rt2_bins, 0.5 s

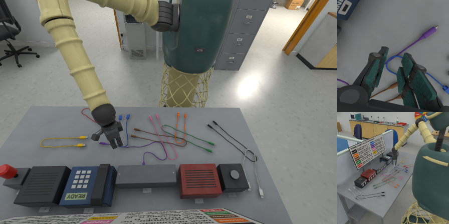R 642 -445 895, 0 0 -100, -90 -43 0, 28. Base. Camera 1024 -234 1593, -64 7 -77, 3 100 6

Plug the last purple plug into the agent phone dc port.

0 116 94 124 127 128 57 181 128 128 128
